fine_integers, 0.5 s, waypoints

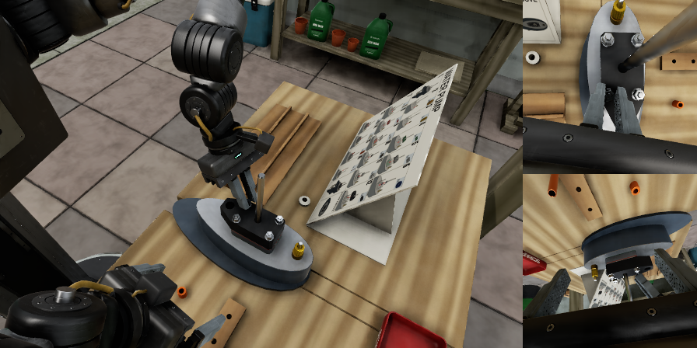R 469 -8 992, 17 56 -81, -96 29 0, 110. L 480 212 946, 40 -17 -90, -39 -92 0, 14. Base. Camera 602 -128 1468, -18 61 -77, 94 34 5
46920,-842,99208,-15404,20837,5029,10993,47970,21223,94573,29188,-5948,6681,1378,0,0,0

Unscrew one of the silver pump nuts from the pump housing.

46871,-889,99208,-15399,20831,5033,10993,47952,21131,94858,30659,82,7067,0,3,0,3
